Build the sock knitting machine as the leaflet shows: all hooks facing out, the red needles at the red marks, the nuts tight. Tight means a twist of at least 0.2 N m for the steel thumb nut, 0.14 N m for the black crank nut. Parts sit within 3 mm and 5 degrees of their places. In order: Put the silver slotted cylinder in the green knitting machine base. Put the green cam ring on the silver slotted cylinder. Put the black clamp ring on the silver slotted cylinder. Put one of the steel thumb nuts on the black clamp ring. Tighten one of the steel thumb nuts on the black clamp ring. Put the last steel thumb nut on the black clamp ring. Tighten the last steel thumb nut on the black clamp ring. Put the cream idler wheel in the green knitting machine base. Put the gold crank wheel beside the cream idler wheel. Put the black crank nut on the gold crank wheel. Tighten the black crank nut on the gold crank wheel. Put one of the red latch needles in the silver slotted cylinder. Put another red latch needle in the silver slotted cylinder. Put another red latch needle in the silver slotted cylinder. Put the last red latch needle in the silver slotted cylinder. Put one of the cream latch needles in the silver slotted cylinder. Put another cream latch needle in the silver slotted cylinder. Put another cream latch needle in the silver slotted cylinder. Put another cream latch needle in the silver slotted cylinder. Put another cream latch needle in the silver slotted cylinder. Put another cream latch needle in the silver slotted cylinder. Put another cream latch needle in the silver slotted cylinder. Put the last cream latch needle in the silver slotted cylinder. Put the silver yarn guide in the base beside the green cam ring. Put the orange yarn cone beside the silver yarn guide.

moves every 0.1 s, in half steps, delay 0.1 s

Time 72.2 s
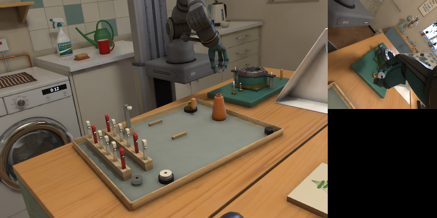C521 R543567516501600500569500572018t513523605i518552605m503555605e525493569

R648506534500454498500
R650508534500458500500
R650510534500460500500
R638512532500466498500
R622516529500472498500
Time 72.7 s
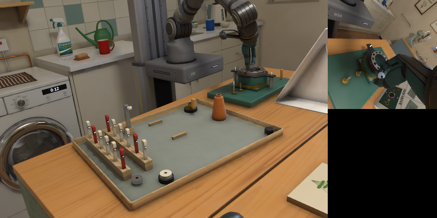C521 R572568522501600500544500590018t513523605i518552605m503555605e536499567

R589520523500480498500
R561524517500486498500
R533518510
hold
hold
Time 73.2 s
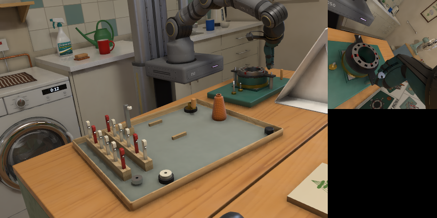C521 R590571526501600500531499595018t513523605i518552605m503555605e544508566

hold
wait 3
R500506500500500502500
R500510500502500504500
hold
hold
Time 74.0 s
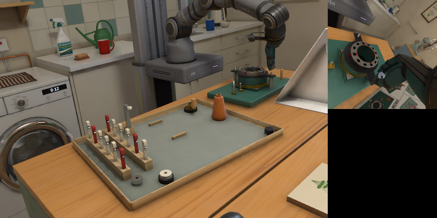C521 R591572527501600501530499595018t513523605i518552605m503555605e545509566

R498510500
R498514500
R498520500
R498520498
R500516498
